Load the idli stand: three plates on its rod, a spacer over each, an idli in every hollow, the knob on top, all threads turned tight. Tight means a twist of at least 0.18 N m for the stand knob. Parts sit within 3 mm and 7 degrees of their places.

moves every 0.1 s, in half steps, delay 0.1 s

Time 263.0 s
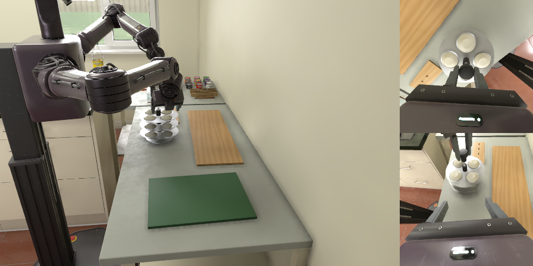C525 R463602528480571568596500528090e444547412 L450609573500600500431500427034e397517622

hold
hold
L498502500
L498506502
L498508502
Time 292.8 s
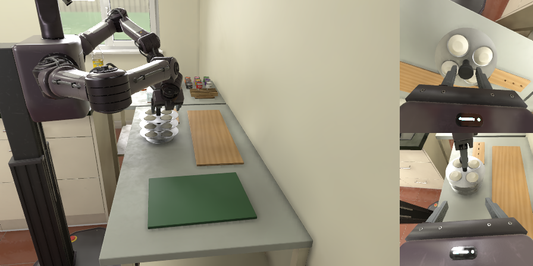C525 R463602528480571568596500528090e444547412 L450614574500600500453500588045e399522624

L498500500500396500500e503496494
L498500502500396500500e501494494
L496498500500396500500
L496498500500396500500e504502500
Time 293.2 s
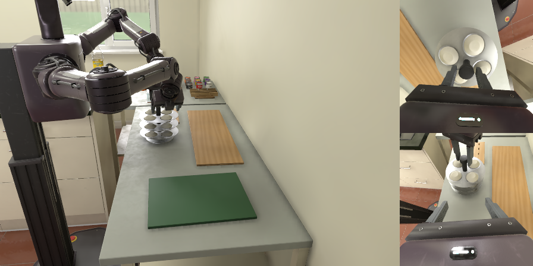C525 R463602528480571568596500528090e444547412 L450615574500600500404500529045e399522624

L498500500500396500500e504494496
L498500500500396500500
L498500500500396500500e504500498
L498498500500396500500e501492494
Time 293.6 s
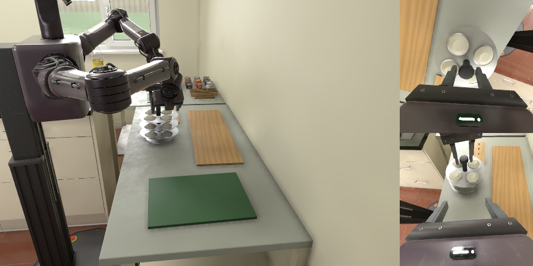C525 R463602528480571568596500528090e444547412 L450615573500600500412500453045e399523624

L498498500500396500500
L496500500500404500500e504512504
L498500500498440500500
L498498500
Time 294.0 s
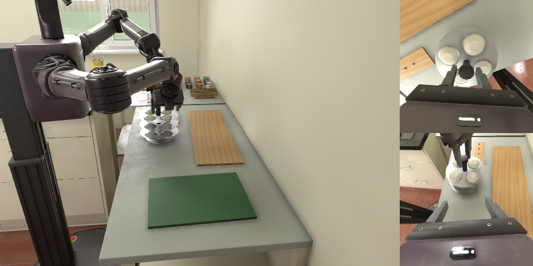C525 R463602528480571568596500528090e444547412 L450615574500600500465500406045e400523624

L496498500500496500500
L496498500500500500487
hold
hold
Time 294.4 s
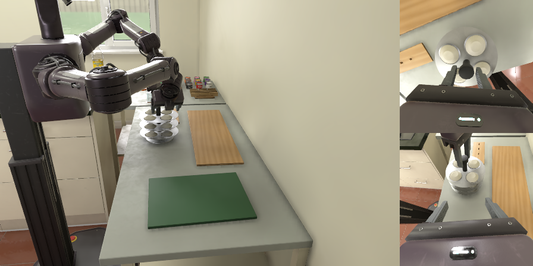C525 R463602528480571568596500528090e444547412 L450615573500600499469499405045e399523624

hold
hold
hold
L498500500500502500490
